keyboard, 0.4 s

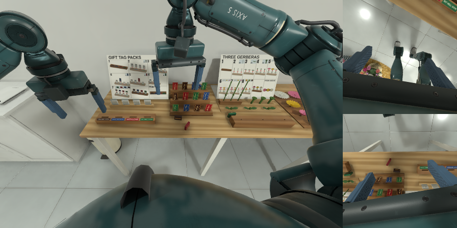R 19 191 307, 0 100 0, -98 0 -22, 110. L -283 252 265, 0 100 0, 98 0 22, 110. Base. Head -12 45. Camera 530, 0 71 71, 100 0 0

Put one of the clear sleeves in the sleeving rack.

B 67 36 2.9
